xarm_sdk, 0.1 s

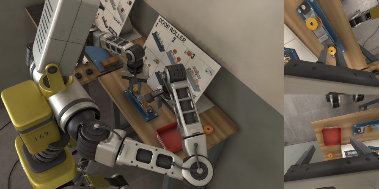R 347 -205 182, 0 0 -100, 0 100 0, 110. L 379 68 64, 0 0 -100, -68 74 0, 25. Base. Camera -83 -646 970, 38 55 -74, 83 -56 1
right.set_servo_cartesian([347.0, -204.9, 181.5, 180.0, 0.0, -180.0])
right.set_gripper_position(850)
left.set_servo_cartesian([378.5, 68.3, 63.7, -179.9, 0.0, -137.4])
left.set_gripper_position(190)
base.move(0.0, 0.0, 0.0)

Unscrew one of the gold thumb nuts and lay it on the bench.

left.set_servo_cartesian([378.6, 68.1, 63.7, -179.9, 0.0, -117.9])
left.set_gripper_position(162)
